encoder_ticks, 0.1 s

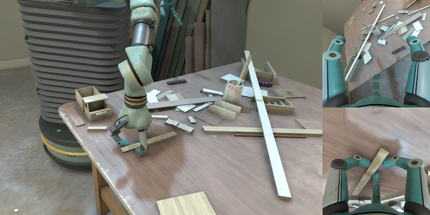R joints 85 22 132 67 -85 -61 162, 414 -592 -1, 0 0 -100, -61 79 0, 32, tips 0 -23 132, 21 12 132, -21 12 132. L joints 54 49 -49 136 -144 69 -89, 480 73 315, 55 -68 -48, -81 -57 -12, 142, tips 0 82 147, 71 -41 147, -71 -41 147. Torso joints 180. Camera 516 -1102 437, -6 87 -49, 99 11 8
3011,2295,3545,2814,1079,1357,3887,32,0,-23,132,21,12,132,-21,12,132,2658,2601,1491,3597,404,2833,1039,142,0,82,147,71,-41,147,-71,-41,147,180

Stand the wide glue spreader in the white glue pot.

3009,2295,3545,2813,1078,1356,3888,25,0,-21,132,17,10,132,-17,9,132,2659,2601,1491,3597,404,2833,1039,142,0,82,147,71,-41,147,-71,-41,147,180
